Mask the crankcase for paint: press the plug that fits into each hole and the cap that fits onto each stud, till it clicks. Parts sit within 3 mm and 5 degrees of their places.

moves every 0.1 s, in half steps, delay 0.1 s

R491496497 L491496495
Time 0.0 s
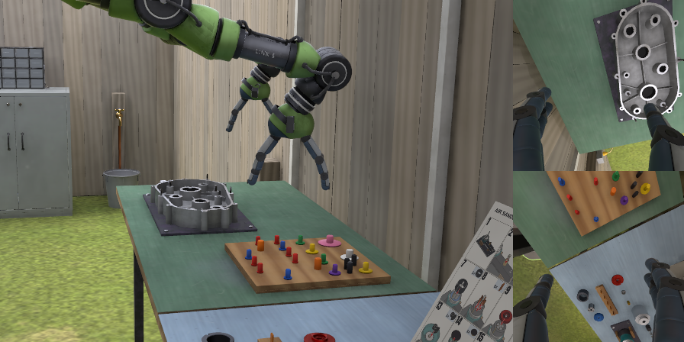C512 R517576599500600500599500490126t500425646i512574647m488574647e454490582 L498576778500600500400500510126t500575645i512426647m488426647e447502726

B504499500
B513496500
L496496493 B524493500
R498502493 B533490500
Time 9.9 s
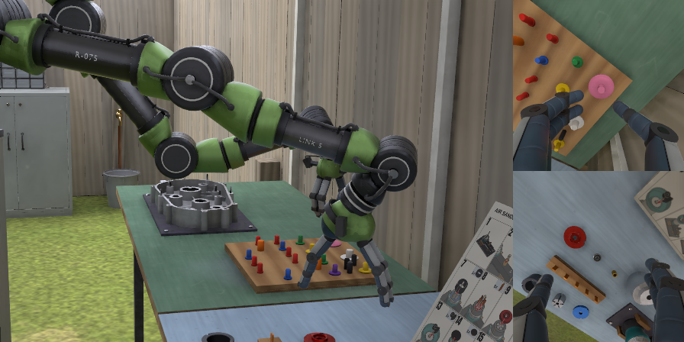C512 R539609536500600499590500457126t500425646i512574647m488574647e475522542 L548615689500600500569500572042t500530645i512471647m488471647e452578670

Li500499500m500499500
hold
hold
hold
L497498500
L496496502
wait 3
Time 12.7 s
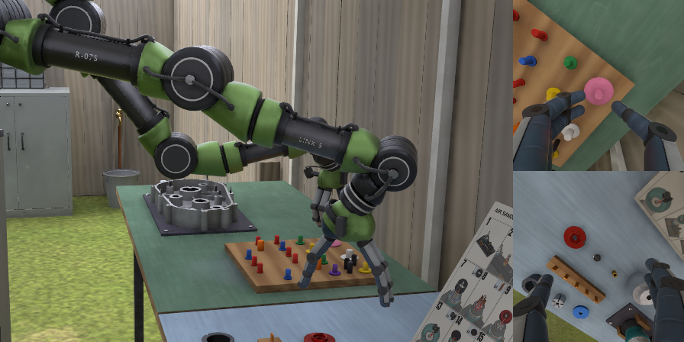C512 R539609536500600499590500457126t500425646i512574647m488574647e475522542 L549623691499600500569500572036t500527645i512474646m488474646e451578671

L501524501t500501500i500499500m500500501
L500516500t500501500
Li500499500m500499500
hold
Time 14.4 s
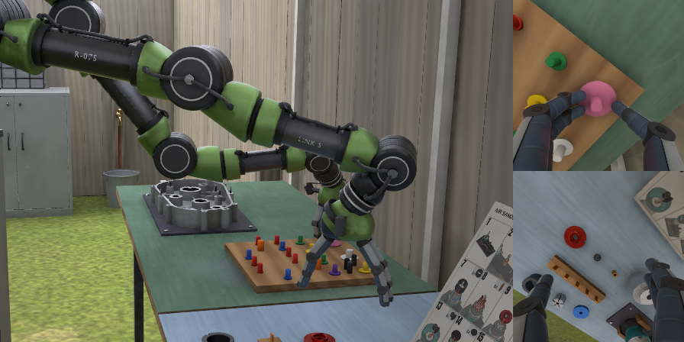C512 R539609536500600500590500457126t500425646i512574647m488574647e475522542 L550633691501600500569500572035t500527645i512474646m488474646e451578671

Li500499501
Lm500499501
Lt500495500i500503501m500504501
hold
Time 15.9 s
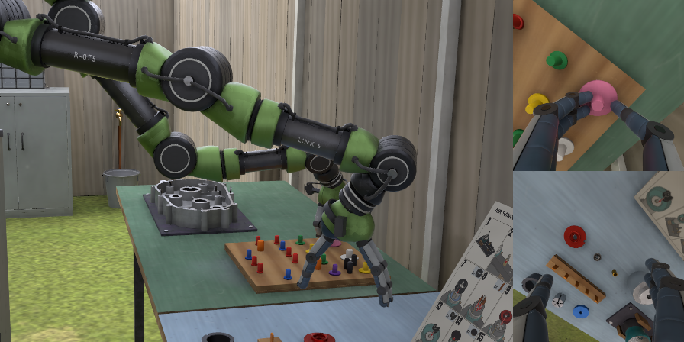C512 R539609536500600500590500457126t500425646i512574647m488574647e475522541 L550633690501600500569500572026t500526646i512484646m488481646e451578671

L496496502i500489501m500491501
L494492500i500492501
Li500495501m500495501
L497494500i500500501m500499501
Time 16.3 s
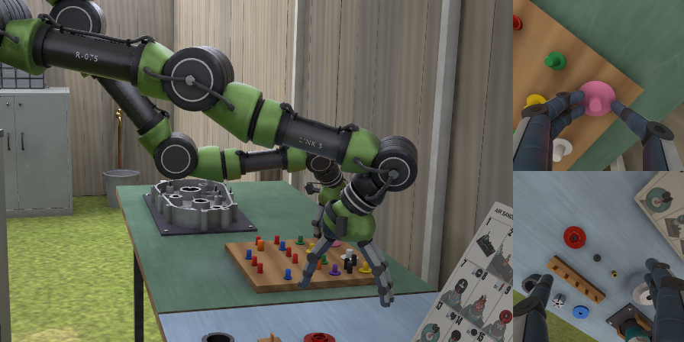C512 R539609536500600499590500457126t500425646i512574647m488574647e475522542 L550633691500600500569500572037t500526646i512472646m488473646e451578671

Li500504500m500503500
Li500505500
hold
Lm500502500
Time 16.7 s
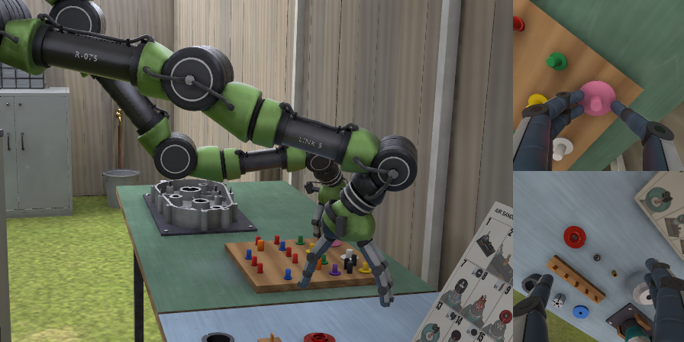C512 R539609536500600499590500457126t500425646i512574647m488574647e475522541 L550632691500600500569500572036t500526646i512473647m488473647e451578671

Lt500495500i500505500m500505500
Li500505500m500505500
Lt500495500i500505500m500505500
Lt500495500i500505500m500505500
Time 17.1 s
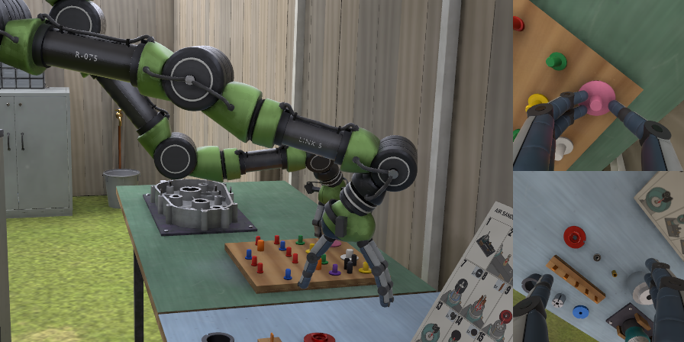C512 R539609536500600499590500457126t500425646i512574647m488574647e475522541 L550632691500600500569500572027t500522646i512478647m488478647e451578671

Lt500495500i500505500m500505500
Lt500495500i500505500m500505500
Lt500495500i500505500m500505500
Lt500495500i500505500m500505500
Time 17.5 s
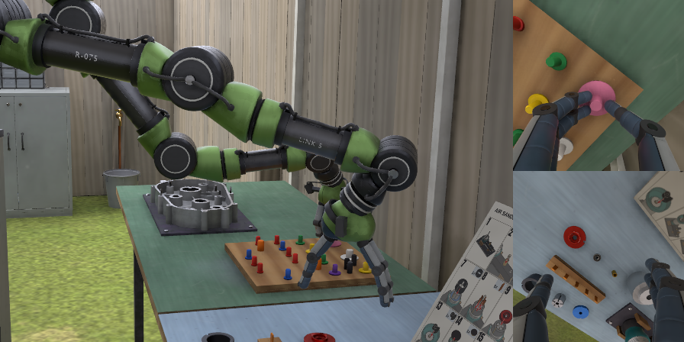C512 R539609536500600499590500457126t500425646i512574647m488574647e475522541 L550632691500600500569500572016t500516646i512483647m488483647e451578671

Lt500495500i500505500m500505500
Lt500499500i500501500m500505500
Lm500505500
Lt500498499i500503499m500501499
Lt500487495i500511496m500508496
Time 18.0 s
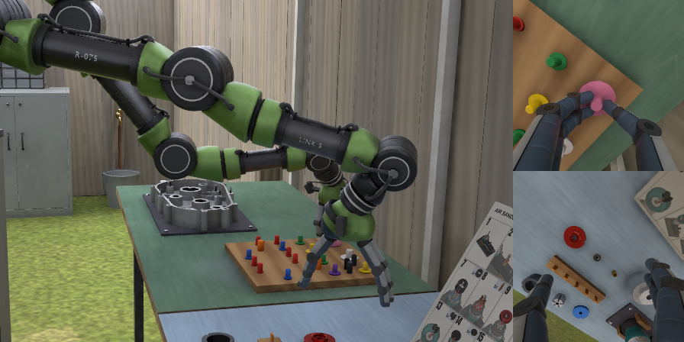C512 R539609536500600499590500457126t500425646i512574647m488574647e475522541 L550632691500600500569500572011t500514646i512485647m488488647e451578671

Lt500478489i500518493m500515493
hold
Li500518492
Lt500482491m500511495
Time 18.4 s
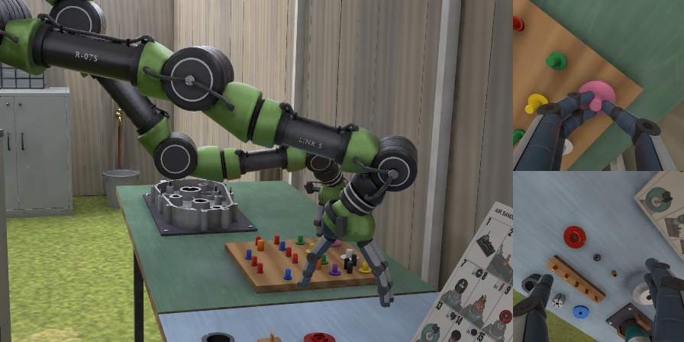C512 R539609536500600499590500457126t500425646i512574647m488574647e475522541 L550632691500600500569500572005t500511645i512486647m488492645e451578671

L499492499
L499486499
L499472499
L499462499
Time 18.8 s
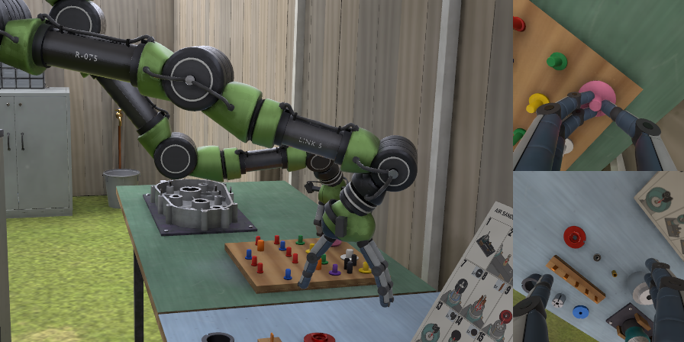C512 R539609536500600499590500457126t500425646i512574647m488574647e475522541 L550631691500600500569500572005t500510644i512486647m488492645e451578671

L496450499
L493440502
L483426512500498500500
L471418528500492500500
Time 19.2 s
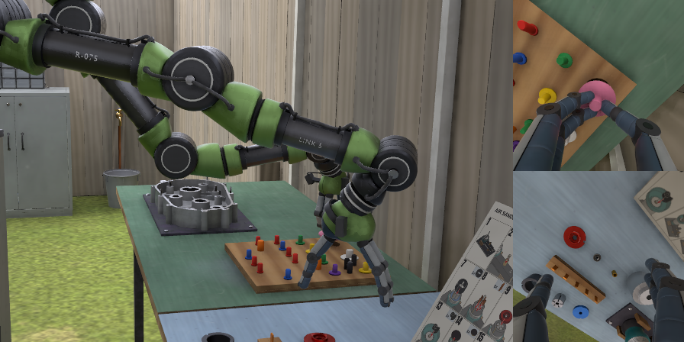C512 R539609536500600499590500457126t500425646i512574647m488574647e475522541 L550625691501600500569500572005t500510644i512486647m488492645e451578671

L451420550500486500500
L433430569499480501500t500481491i500520491
L419448583500478503500t500479489i500522490m500513494
L412462588500476503500t500476487i500524488m500515493
